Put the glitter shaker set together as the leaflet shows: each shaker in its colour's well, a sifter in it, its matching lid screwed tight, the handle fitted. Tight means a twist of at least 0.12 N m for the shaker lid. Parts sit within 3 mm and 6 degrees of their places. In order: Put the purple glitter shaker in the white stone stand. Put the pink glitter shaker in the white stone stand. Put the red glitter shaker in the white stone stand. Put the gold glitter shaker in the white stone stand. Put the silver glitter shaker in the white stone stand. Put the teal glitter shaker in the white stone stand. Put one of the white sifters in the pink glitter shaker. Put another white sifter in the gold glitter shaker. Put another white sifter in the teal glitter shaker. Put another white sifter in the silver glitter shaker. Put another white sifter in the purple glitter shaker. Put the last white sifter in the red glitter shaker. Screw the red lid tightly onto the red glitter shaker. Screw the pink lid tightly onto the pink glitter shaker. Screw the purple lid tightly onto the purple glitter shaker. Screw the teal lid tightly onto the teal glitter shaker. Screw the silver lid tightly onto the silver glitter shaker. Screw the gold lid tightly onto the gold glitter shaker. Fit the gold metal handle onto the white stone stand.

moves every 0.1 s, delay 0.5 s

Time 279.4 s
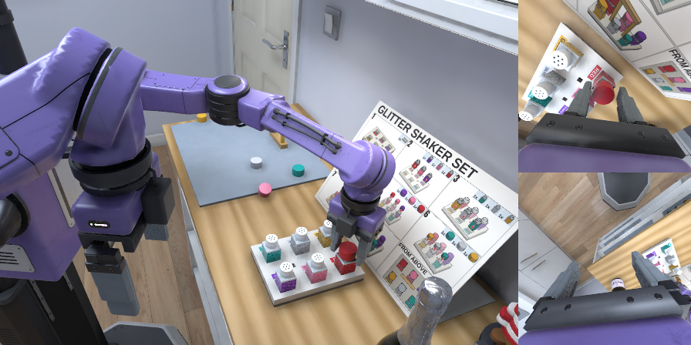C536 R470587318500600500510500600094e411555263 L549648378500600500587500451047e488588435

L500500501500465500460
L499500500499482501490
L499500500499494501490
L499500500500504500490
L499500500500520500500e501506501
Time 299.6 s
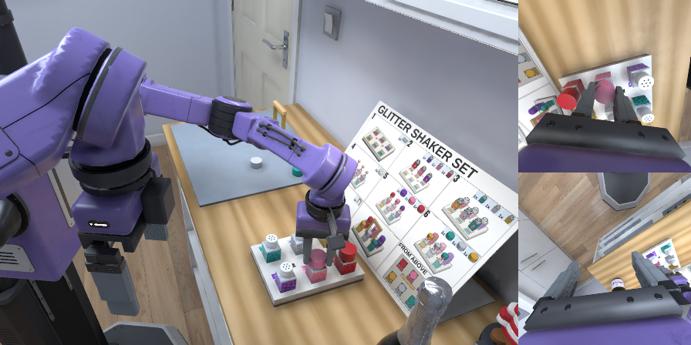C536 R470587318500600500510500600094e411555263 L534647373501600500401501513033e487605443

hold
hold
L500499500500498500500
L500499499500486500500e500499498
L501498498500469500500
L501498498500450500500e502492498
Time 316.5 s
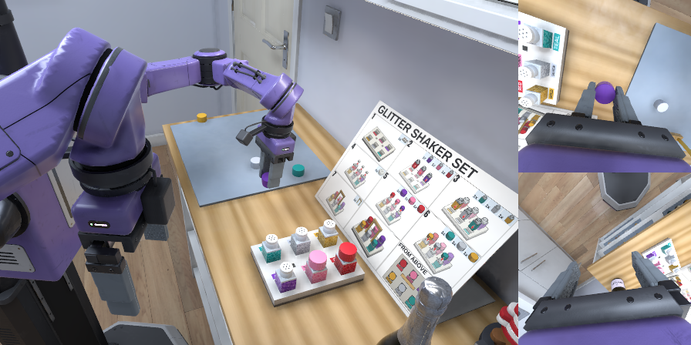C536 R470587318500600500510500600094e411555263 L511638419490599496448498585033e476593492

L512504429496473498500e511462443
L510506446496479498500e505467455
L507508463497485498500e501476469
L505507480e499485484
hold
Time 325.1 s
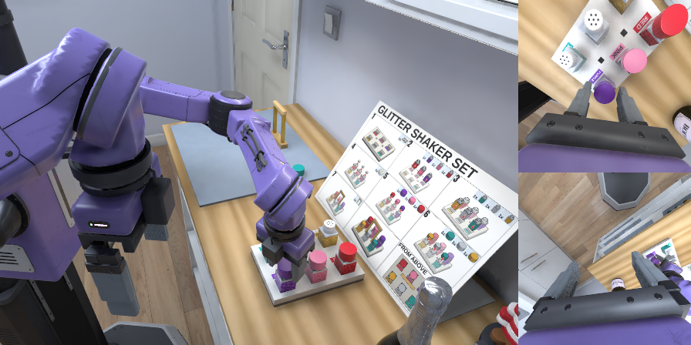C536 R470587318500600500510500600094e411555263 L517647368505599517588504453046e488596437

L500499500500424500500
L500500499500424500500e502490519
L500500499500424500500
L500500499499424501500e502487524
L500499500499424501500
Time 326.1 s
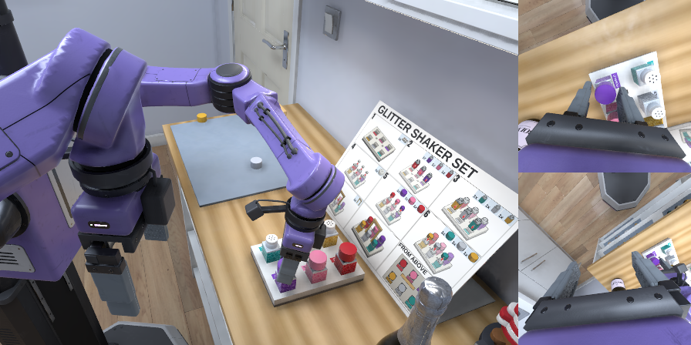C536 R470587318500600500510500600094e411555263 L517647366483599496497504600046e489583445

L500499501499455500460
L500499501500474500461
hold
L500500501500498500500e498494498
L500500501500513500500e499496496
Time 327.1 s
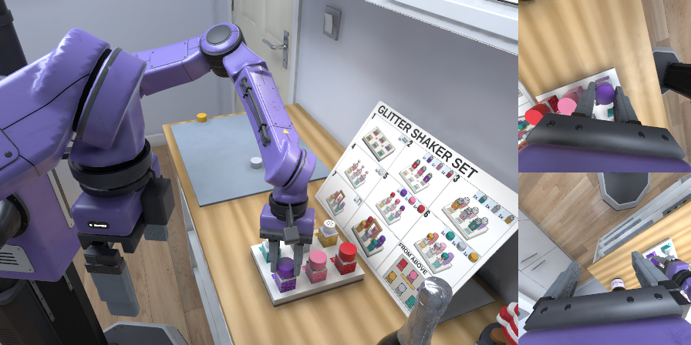C536 R470587318500600500510500600094e411555263 L518647367500598482402504521033e486567450

L500501501500576500500
L500501500500576500500e502525479
L500501500500577500500
L500501500500576500500e499520480
L500501501499576500500
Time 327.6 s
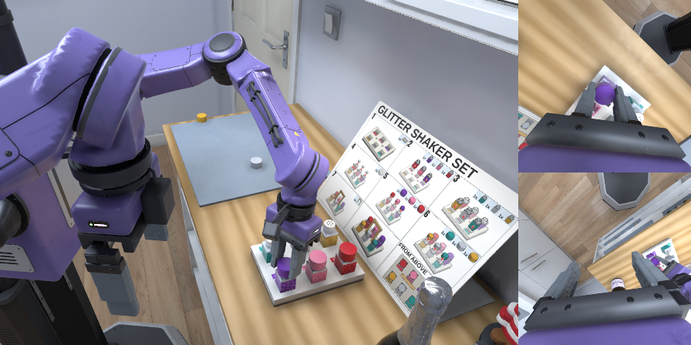C536 R470587318500600500510500600094e411555263 L517647367488598487441504581033e488574447

L500501501499576500500e499516487
L500501501500577500500e499515489
L500501500500577500500
Re500501500 L500501500500577500500e500517497
L500500500500576500500
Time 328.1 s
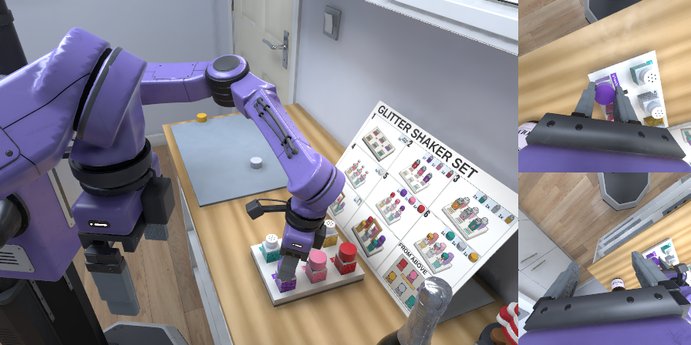C536 R470587318500600500510500600094e411555263 L517647367483598504540503592033e488583439

L500500500500576500500e501522508
L500500499500576501500
L500500499500576501500e501525513
L500500499500576500500e500527517
L500500499500577500500
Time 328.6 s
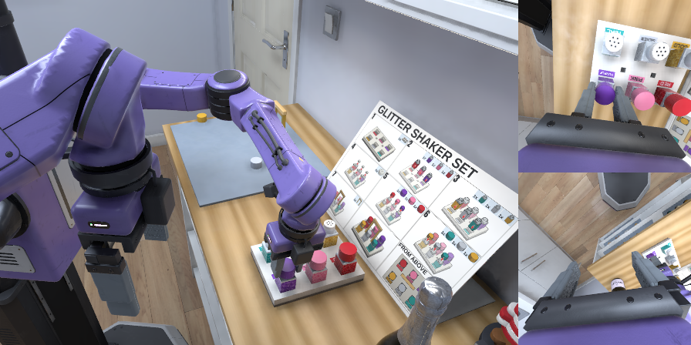C536 R470587318500600500510500600094e411556263 L517647368495598517599503511033e488589436

L500500499500577500500e497531521
L500500499500577500500
L499500500500576500500e494533520
L499500500500576500500
L499500500500576500500e492530515
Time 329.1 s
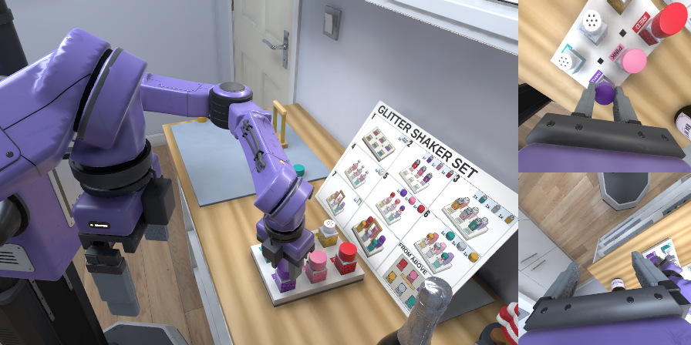C536 R470587318500600500510500600094e411556263 L517647368512598513559504420033e488598442

L500500500500576500500
L500501500500577500500e492523507
L500501500500577500500e493519502
L500501500500576500500e493516497
L500501501500565499500
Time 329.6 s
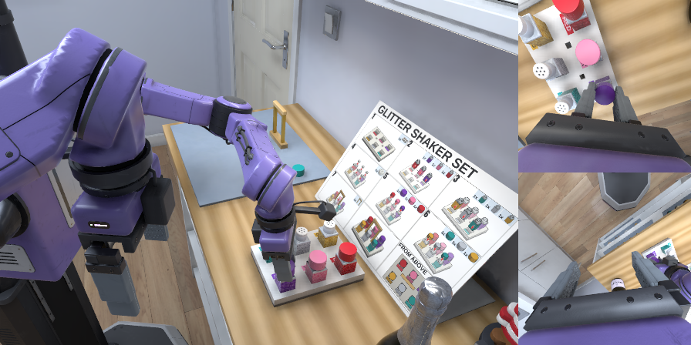C536 R470587318500600500510500600094e411556263 L518647368517598496460504408033e486610450

L500500500500550499500e496509493
L500500500500538499500e489523481
L500500500500530499500e474544460
L501500500500521499500e471543460
L501501501
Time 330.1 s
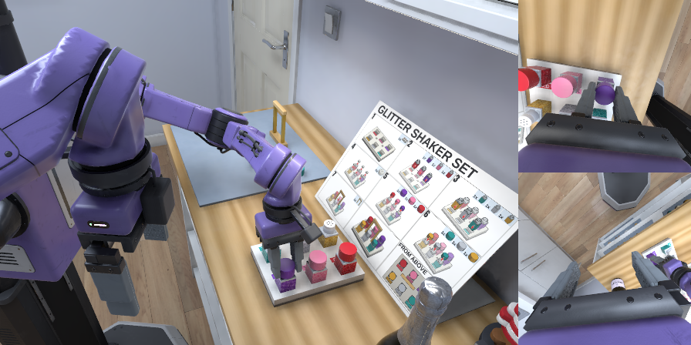C536 R470587318500600500510500600094e411555263 L518648367505598483401503489033e484617451

hold
hold
hold
hold
L501501501500501500514
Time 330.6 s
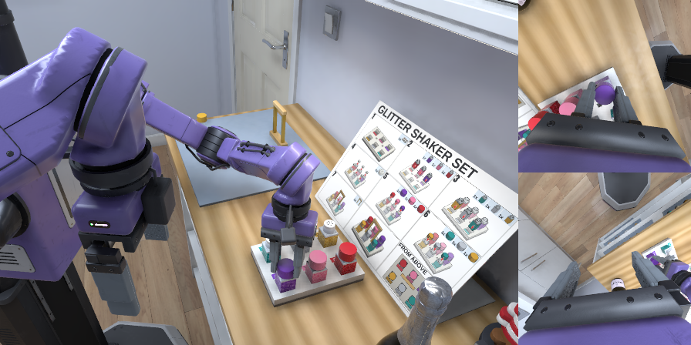C536 R470587318500600500510500600094e411555263 L518648367497598482406503535034e476629440

hold
hold
hold
L499494500
L499485501e510488507
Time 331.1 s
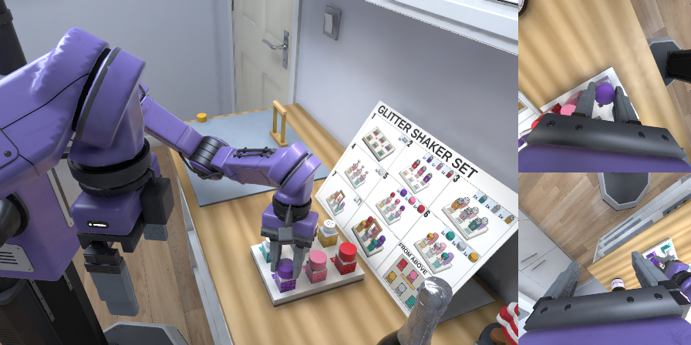C536 R470587318500600500510500600094e411555263 L518648367497598482407504536033e476630439

L500478507501496499500e516479518
L502476517501489499500e520472532
L505479534502475500508e518471547
L509482552502460501500e515466565
L511487567502446501500
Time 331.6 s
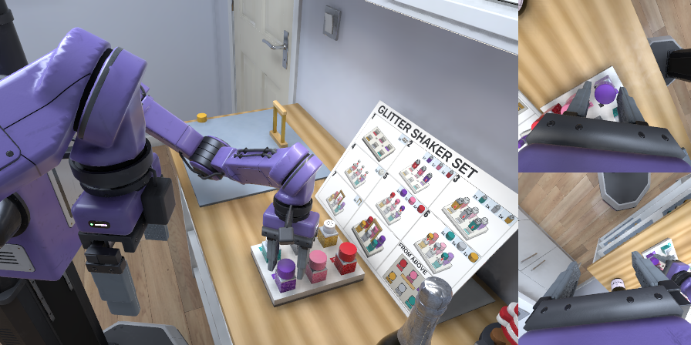C536 R470587318500600500510500600094e411555263 L518647367497598482407504537047e476629440

L513491576503437502500
L513496579503432503500e492473569
L511500577503430504500e487476562
L511503575502429504500e484478555
L511506574502429504500e482478550
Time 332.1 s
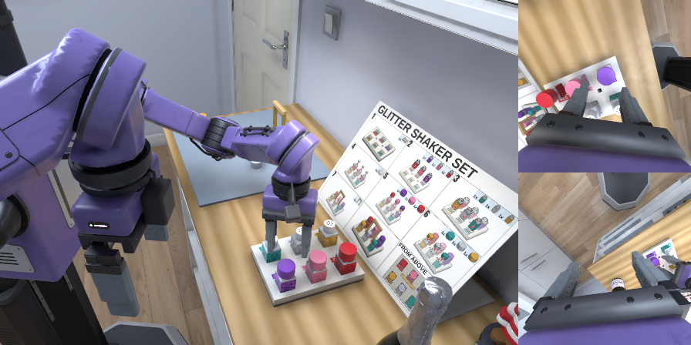C536 R470587318500600500510500600094e411556263 L520639378502599484401504510055e483617458

L512507574502429504500e480479546
L511508574501429505500e478481542
L511510574500430505500e477483538
L511513574499430504500e475487535
L510517574499430504500e474491532
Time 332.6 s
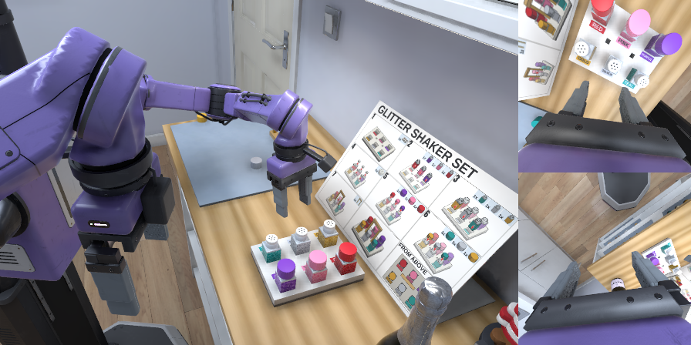C536 R470587318500600500510500600094e411556263 L525638408509599494432502427055e479608483

L510520574498430503500e474492529
L509522572498435503500e474495526
L508523568498442502500e474498523
L506521558498453502500
L505517544499466501500
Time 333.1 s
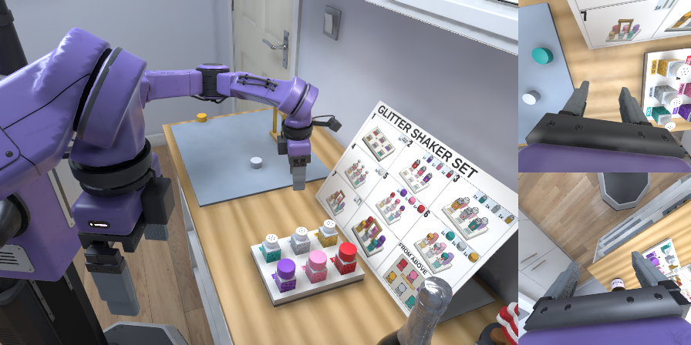C536 R470587318500600500510500600094e411556263 L529642437505600501522500402055e470601498

L504512528499478500500
L502507515
L501503506
hold
hold
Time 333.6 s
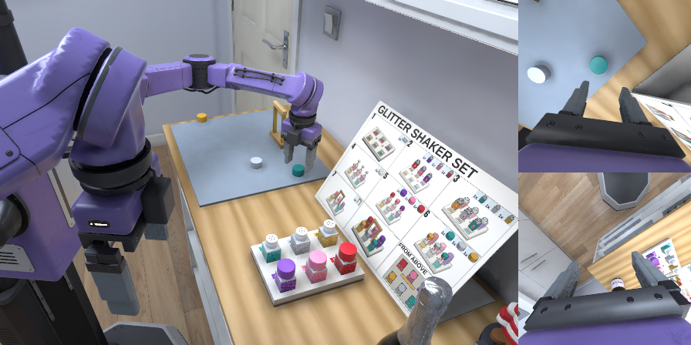C536 R470587318500600500510500600094e411556263 L532651464500600500586500450055e460600507

hold
L500509501
L500518501
L500524501
L500523501
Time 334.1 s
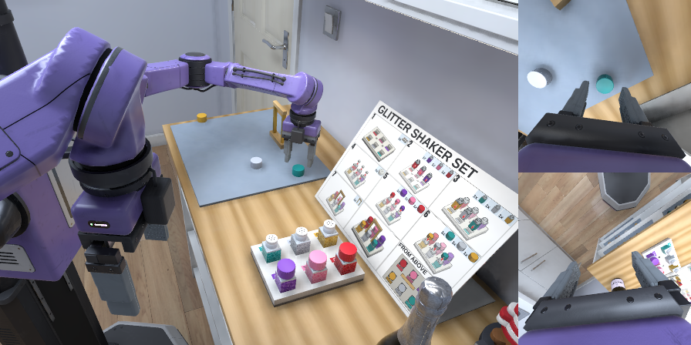C536 R470587318500600500510500600094e411556263 L533653469500600500593500462055e459600508

L500516500
hold
hold
L500500499500500500460
L500500500500500500460
L500500500500500500460
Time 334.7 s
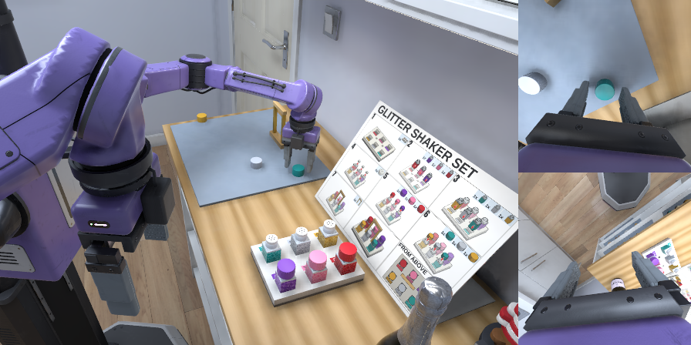C536 R470587318500600500510500600094e411556263 L533660469500600500593500462055e459602508

L500500500500500500490
L500500500500500500490
L500500500500500500490
hold
hold
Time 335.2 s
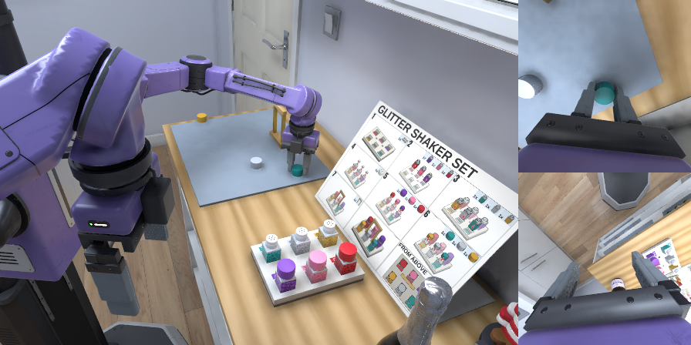C536 R470587318500600500510500600094e411556263 L533661469500600500593500462034e459602508

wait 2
L497491495500495500500
L494482487500487500500
L490472469500471500500e506493497
L487467452500456500500e513491492
L484464438500441501500e519490487
L482465433500432501500
L481468432500427501500
L481471432500426501500e527479477
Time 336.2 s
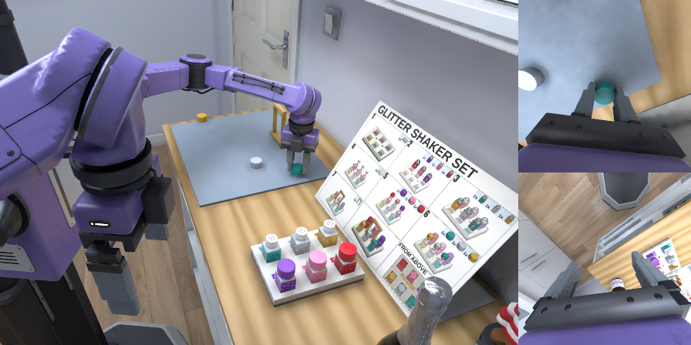C536 R470587318500600500510500600094e411555263 L531657466501600500596499474034e459601508

L481476433500425500500e529478472
L482480433499425500500e528476471
Re499500500 L482485433499424500500e528475466
L482488430499425500500e527474462
L481493428499425500500e528475454
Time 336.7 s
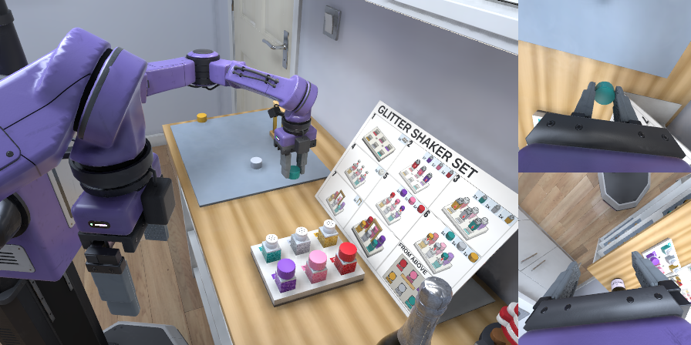C536 R470587318500600500510500600094e411555263 L525644440500600500581499558034e468595502

L481498426500425500500e526475450
L481503428500429500500e523476447
L482506433499436500500e519480447
L485509447499450499500
L490510461499464499500
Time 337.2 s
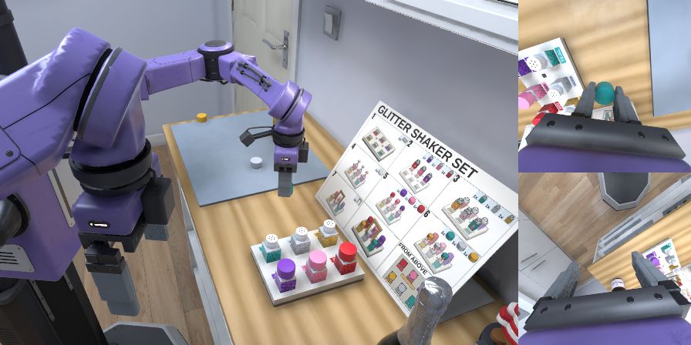C536 R470587318500600500510500600094e411555263 L518638413500600500493500600034e479585487

L495508478499479499500e504492480
L498505490e501493491
Le500496497
hold
hold
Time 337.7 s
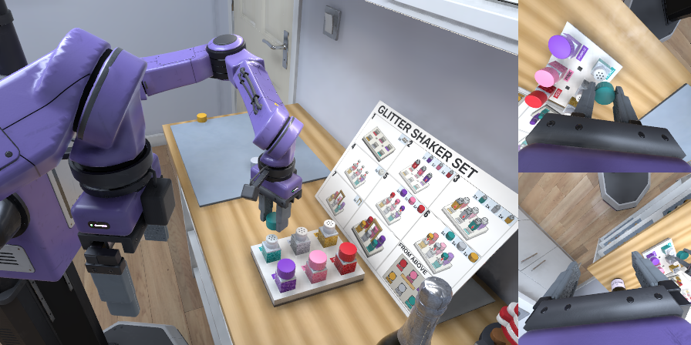C536 R470587318500600500510500600094e411555263 L512640388500600501422499563034e486577468

L500502499500498500500
L500505499500497500500e500496497
L499506499500495500500e499492497
L499506499500495500500e499491496
L499507499500495500500e499492496
L500508499500495500500e499493496
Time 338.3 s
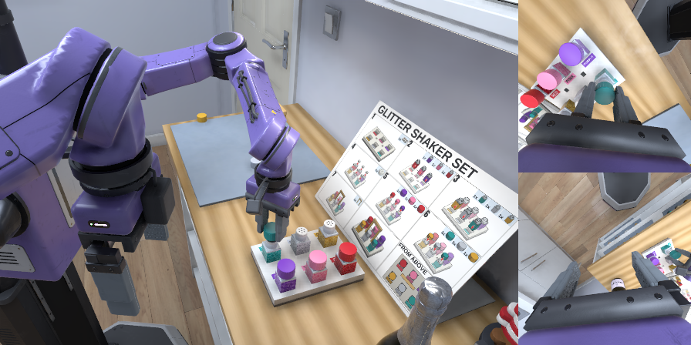C536 R470587318500600500510500600094e411555263 L511641386500600500417500556034e487575466

L500508500500495500500e499493496
L501508501500495500500e499493496
L500507501e499493497
L500506501500500500500e499493497
L500503501500515500500e499495498
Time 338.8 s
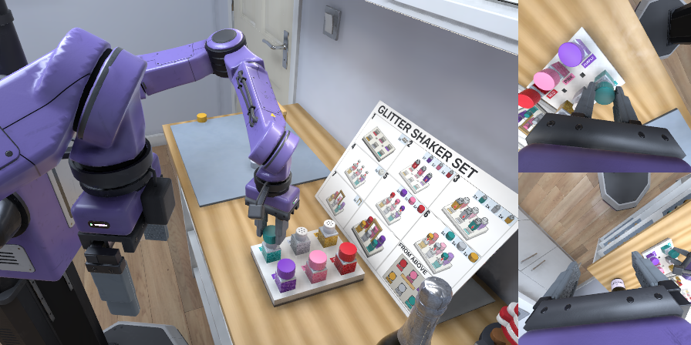C536 R470587318500600500510500600094e411555263 L511644385500600500414500551034e486573464

L500502500500533500500
L500502500500553500500e502512504
L500502500500566500500
L500502500500573500500e504525508
L501502500500576500500
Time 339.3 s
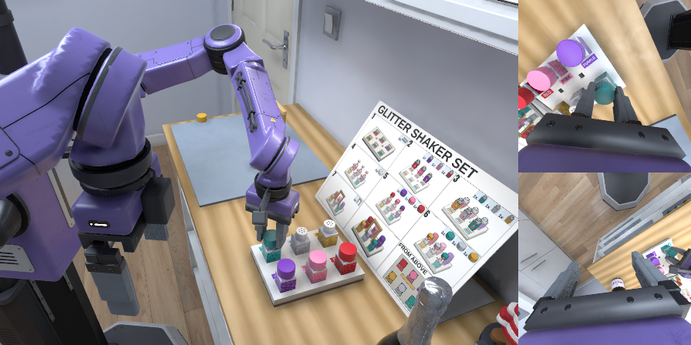C536 R470587318500600500510500600094e411555263 L511646386500600500412500547034e486570463

L501502500500577500500e503528508
L501502500499577501500
L501502500499578500500e502529506
L501502500499578500500
L501502500499578500500e501528504
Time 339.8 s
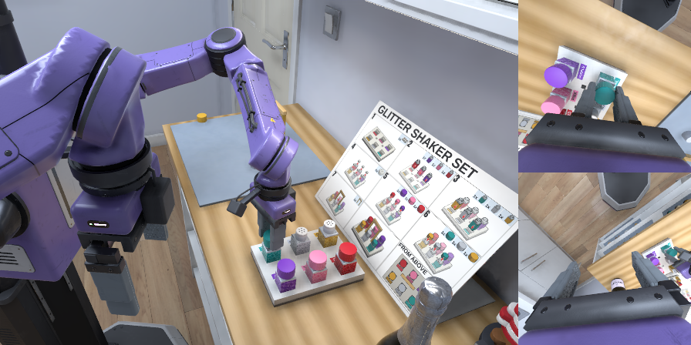C536 R470587318500600500510500600094e411555263 L511646386501600501468500595034e487575465

L501502500499577500500
L501502499500577500500e500526501
L501502499500577500500e499527501
L500502499500578500500
L500502499499578500500e498527500
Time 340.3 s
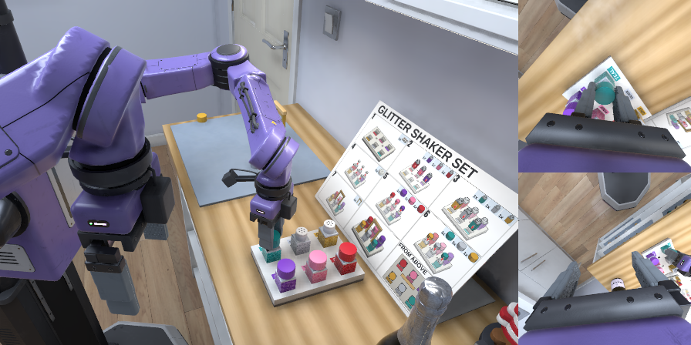C536 R470587318500600500510500600094e411555263 L510647386500600500566500575034e487585467

L500502499499578500500
L500502499500578500500e498524497
L500502499500578500500e497525497
L501502499500577500500
L501502499500577501500e496525495
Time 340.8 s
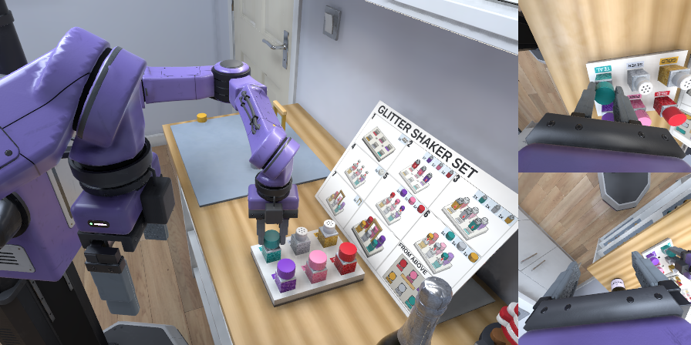C536 R470587318500600500510500600094e411555263 L510647387500600500598500480034e487594467

L501502499500577500500
L500502499500578500500e495526493
L500502499500578500500
L500502499499578500500e494526492
L500502499499578500500e493526492
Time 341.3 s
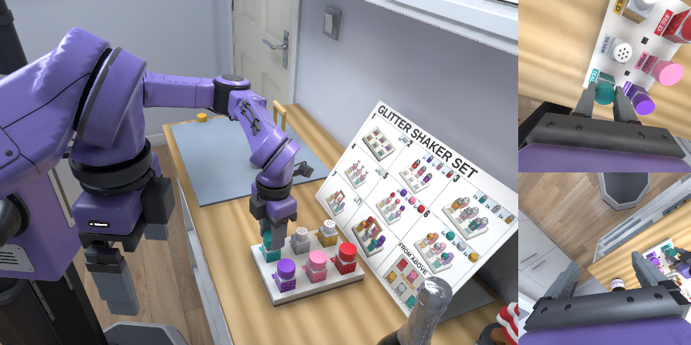C536 R470587318500600500510500600094e411555263 L511647387500600500531500405034e486603466

L499502500499578500500
L499502500499577500500
L499502500500577500500
L499501501500576500500
L500501501500571500500
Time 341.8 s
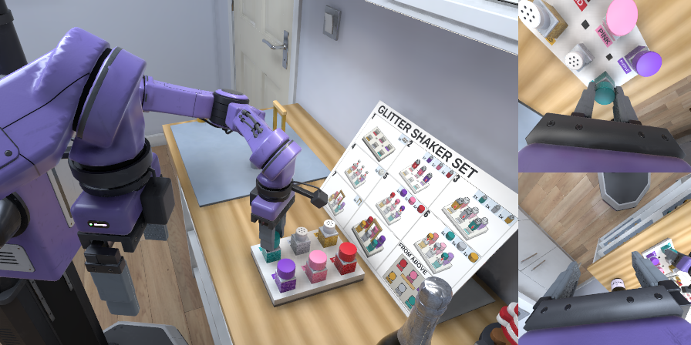C536 R470587318500600500510500600094e411555263 L512647386500600501432500426034e485612463

L500501501500561500500e489526487
L500501500500542500500
hold
L501501500
hold
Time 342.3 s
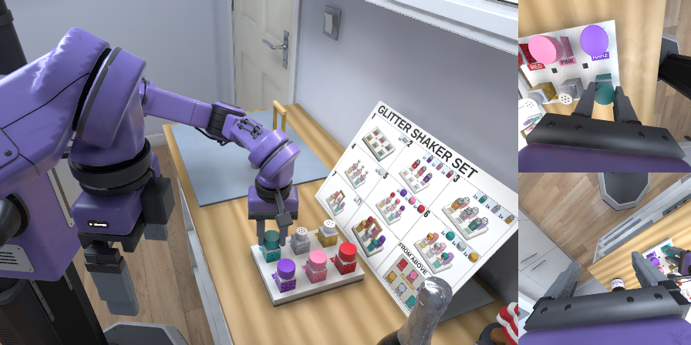C536 R470587318500600500510500600094e411555263 L511647386500600500402500522034e482618461

hold
hold
L501501500500500500514
L501501500500500500513
hold
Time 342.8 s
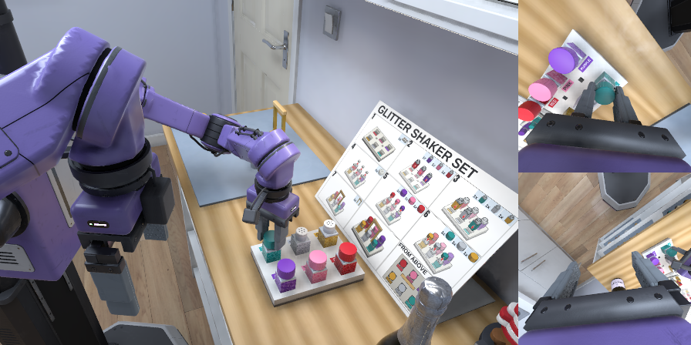C536 R470587318500600500510500600094e411555263 L511647386500600500422500563034e480624457

hold
L499499501500491500500e500501501
L500499501500475500500e505490507
L500499501500456500500
L501500501500440500500
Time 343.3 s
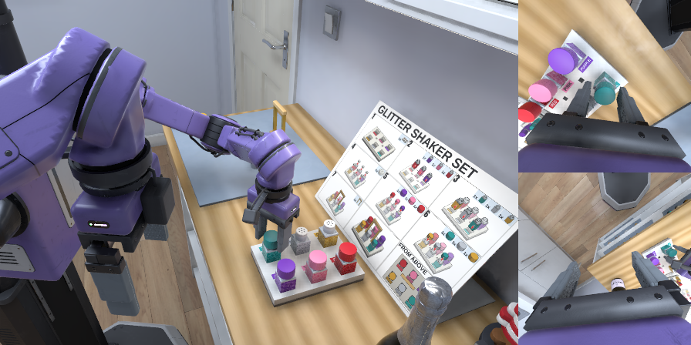C536 R470587318500600500510500600094e411555263 L511647386500600501423500563047e480624457

L501500501500431500500e508477513
L500500501500426500500
L500500500500424500500e506478510
L500500500500424499500
L500500500500424500500e505480508
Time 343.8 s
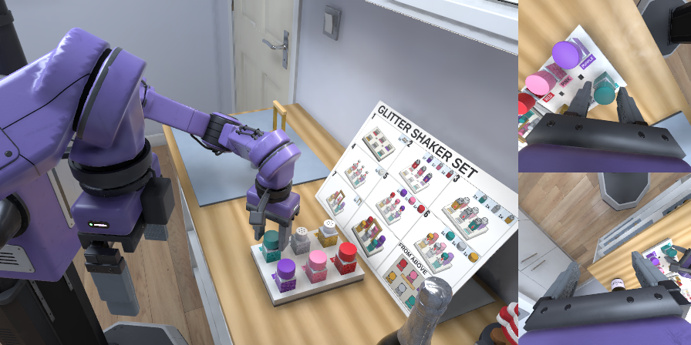C536 R470587318500600500510500600094e411555263 L511647386500600501408500539047e482620460

L500500500500423500500
L500500500499423500500e504481507
L500500500500423500500
L500500500500424500500e503480506
L500499500500424500500
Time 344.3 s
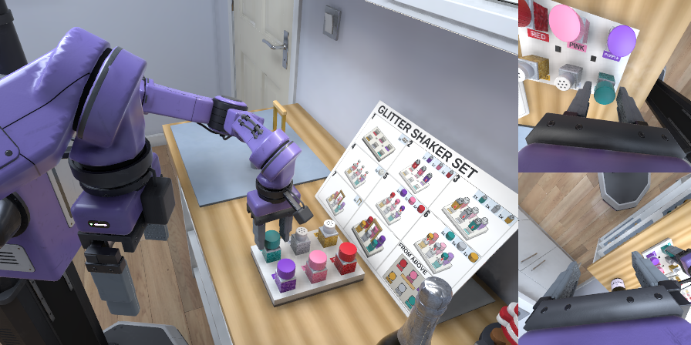C536 R470587318500600500510500600094e411555263 L511647387500600501418500442047e485610464

L500499501500423500500e503478503
L499499501500423500500e502480504
L499499501500423500500
L500500500500423500500e502478501
L501499500500423500500e501479502
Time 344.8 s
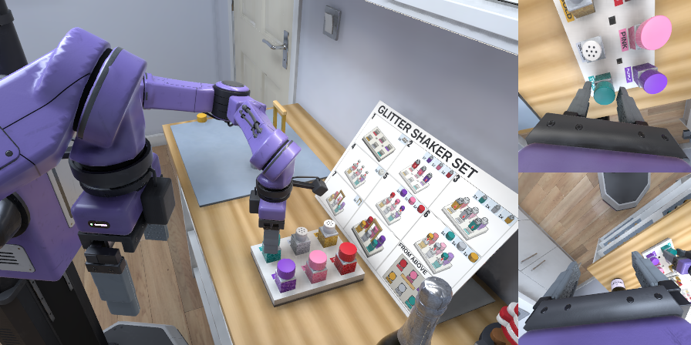C536 R470587318500600500510500600094e411555263 L511648387500600500510500400047e487602466

L500500500500423500500
L500499500500424500500e500479501
L500500500500424500500
L500500500500424500500e500478497
L501500500500423500500
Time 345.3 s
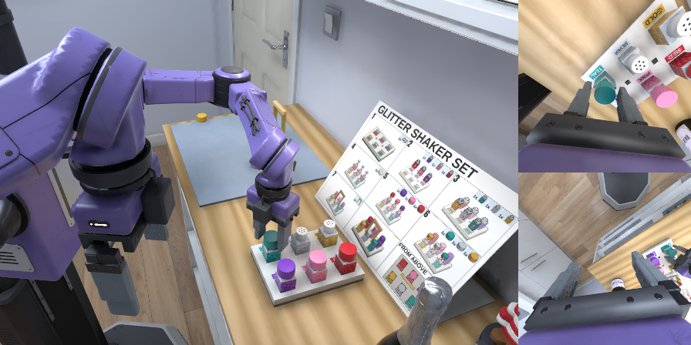C536 R470587318500600500510500600094e411556263 L510647387500600500591500459047e487593467

L500501500499423500500e499479497
L500500500499423500500
L500500500499423500500e498479496
L500500500500423500500
L500500500500423501500e497478494
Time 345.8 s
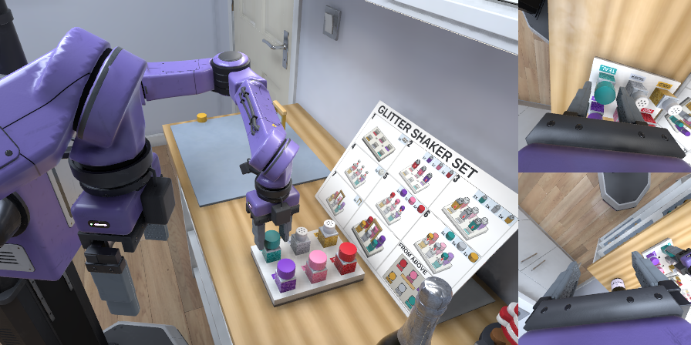C536 R470587318500600500510500600094e411555263 L510647386501600500581499559047e487584466

L500500501500424500500e496476493
L500499501500427500500e496479494
L500499501500434500500
L499499500500449500460
L500500500500469500460
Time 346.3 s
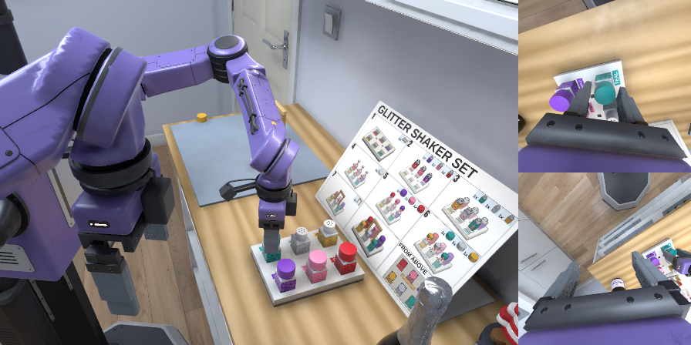C536 R470587318500600500510500600094e411555263 L511648386500600500488500599047e487574464

L500500499500486500466
L500500500
L500500500499508500500
L500500500499524500500
L500500500500543500500
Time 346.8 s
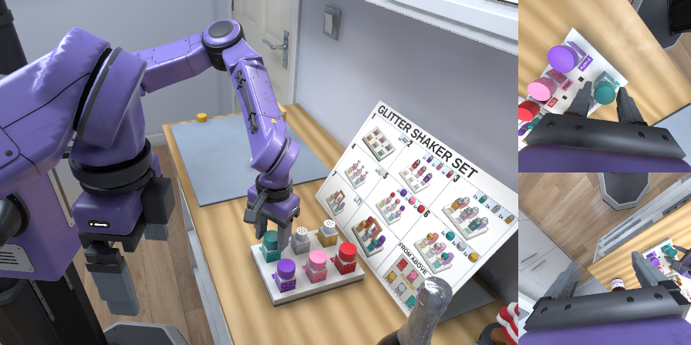C536 R470587318500600500510500600094e411555263 L511648386500600501415500552033e485566461

L500500500500559500500e504519507
L500500500500569500500
L500500500500574500500e505527509
L500500500500576500500
L499501500500576500500e504528507
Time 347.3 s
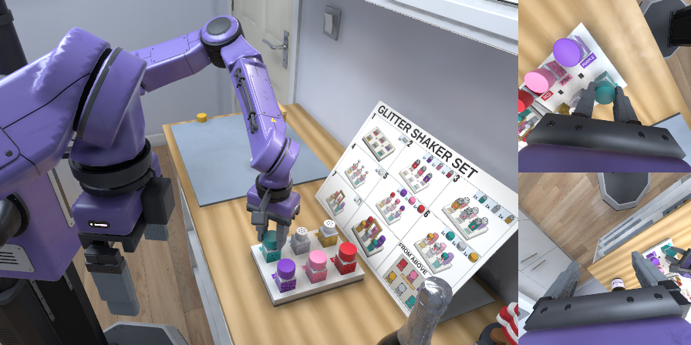C536 R470587318500600500510500600094e411555263 L511648386500600500418500557033e485567462

L499501500500576500500
L499501500500576501500e502525506
L499500500500576501500e502523502
L499500500500576501500e501524504
L499500500500576500500e501524502
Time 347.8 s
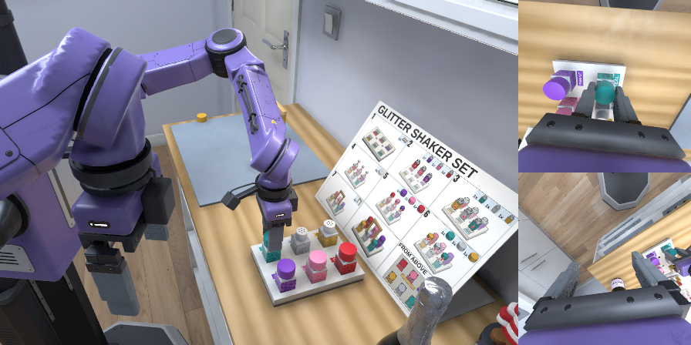C536 R470587318500600500510500600094e411555263 L511648386501600500499500600033e487576465

L499500500500577500500
L500501500500577500500e500524500
L500501500500577500500
L500501500500576500500e499523500
L499500500500576500500e499522498
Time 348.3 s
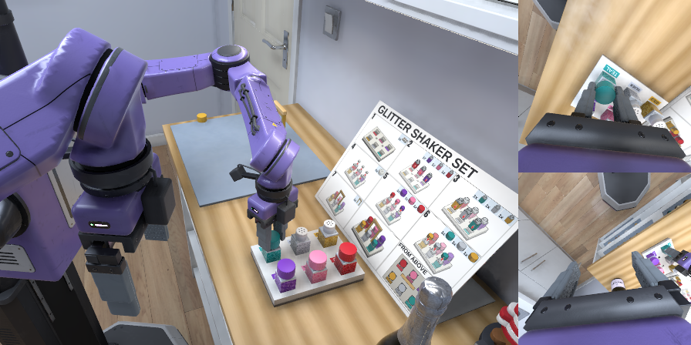C536 R470587318500600500510500600094e411555263 L510648386500600500586500551033e487586467

L500500500500576500500
L500500500500577500500e498523497
L500500500500577500500
L500500500500577499500e497524496
L500500500500576499500
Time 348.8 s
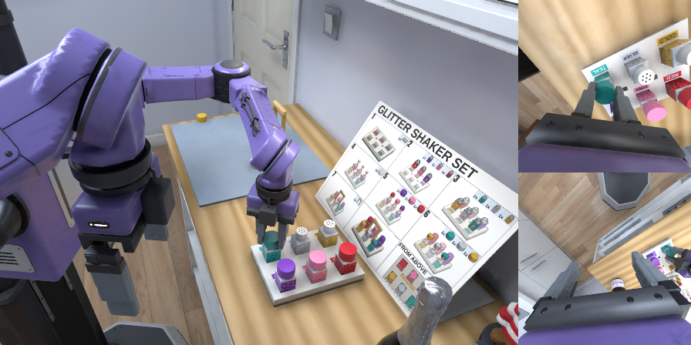C536 R470587318500600500510500600094e411555263 L510648386500600500587500451033e487594467

L500501500499576500500e495526496
L500501500499576500500
L500501500500576500500e494525494
L500501500500576500500
L500500500500577500500e494523493
